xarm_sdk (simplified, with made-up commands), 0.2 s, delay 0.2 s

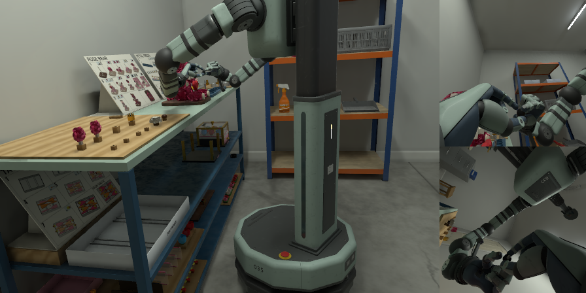R 471 9 937, 18 98 -7, -80 19 57, 3, tips 13 29 104, 13 52 105, 6 37 56, -8 35 50. L 475 24 938, -32 -93 -21, -49 35 -80, 8, tips 13 -25 104, 13 -54 105, 5 -36 62, -8 -34 55. Base. Camera -673 1115 1026, 67 -69 -28, -73 -68 -7
right.set_servo_cartesian([470.9, 8.8, 937.0, 96.8, 55.1, 175.2])
right.set_gripper_position(31)
right.move_thumb(12.8, 28.8, 104.3)
right.move_index(13.0, 52.0, 105.1)
right.move_middle(5.6, 36.7, 56.2)
right.move_ring(-8.2, 35.0, 49.8)
left.set_servo_cartesian([474.8, 24.0, 938.4, -104.5, -34.3, 169.4])
left.set_gripper_position(80)
left.move_thumb(12.9, -24.9, 103.7)
left.move_index(13.2, -54.0, 104.8)
left.move_middle(5.3, -36.3, 61.9)
left.move_ring(-8.2, -34.1, 55.2)
base.move(0.0, 0.0, 0.0)

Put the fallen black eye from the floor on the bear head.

right.set_servo_cartesian([470.9, 8.9, 937.0, 96.9, 55.1, 175.2])
right.set_gripper_position(6)
right.move_thumb(12.9, 35.0, 103.0)
right.move_index(13.8, 45.9, 103.5)
right.move_middle(5.5, 36.7, 56.1)
right.move_ring(-8.2, 34.5, 50.1)
left.set_servo_cartesian([473.7, 22.0, 937.8, -104.5, -34.3, 169.4])
left.set_gripper_position(108)
left.move_thumb(13.0, -22.7, 104.5)
left.move_index(12.6, -55.9, 105.5)
left.move_middle(5.2, -36.2, 61.3)
left.move_ring(-8.2, -34.2, 55.1)
base.move(-0.1, 0.0, 0.0)
